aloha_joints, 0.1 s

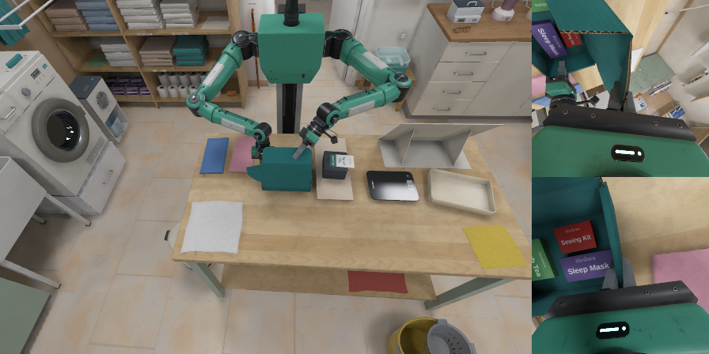R joints 70 32 -83 99 59 -82 67, 624 -118 927, 26 0 -97, 0 -100 0, 9. L joints 88 34 -84 94 80 -48 141, 716 33 1140, 46 -58 -67, 83 0 56, 2. Torso joints 705. Base. Camera 1433 0 1988, -58 -8 -81, -7 100 -5
[1.531, 0.602, -1.468, 1.643, 1.398, -0.831, 2.462, 0.02, 1.217, 0.567, -1.453, 1.730, 1.023, -1.434, 1.170, 0.08, 0.705, 0.000, 0.000, 0.000]

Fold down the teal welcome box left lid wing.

[1.501, 0.635, -1.481, 1.730, 1.168, -0.741, 2.556, 0.00, 1.214, 0.568, -1.458, 1.730, 1.018, -1.432, 1.171, 0.00, 0.704, 0.000, 0.000, 0.000]
